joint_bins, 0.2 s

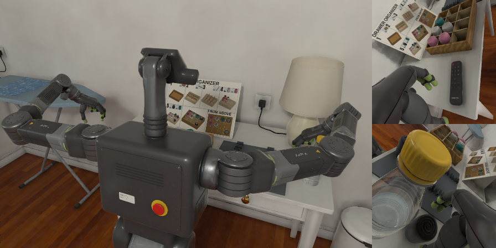R joints 89 52 -71 44 114 -99 -97, 549 -435 83, 0 0 -100, -2 100 0, 75, tips 15 2 125, 24 91 126, 6 92 126, -10 40 66, -21 39 60. L joints 97 97 -76 85 122 -83 -61, 377 545 167, 0 0 -100, -64 77 0, 61, tips 15 -9 125, 24 -85 126, 6 -85 126, -10 -40 66, -21 -39 60. Torso joints 185. Camera -473 -321 738, 80 35 -48, 38 -92 -4

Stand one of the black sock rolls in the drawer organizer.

124 127 129 127 128 130 126 199 128 128 128 128 128 128 128 128 128 128 128 128 128 128 128 128 128 128 128 128 128 128 164 128 128 128 128 128 128 128 128 128 128 128 128 128 128 128 128
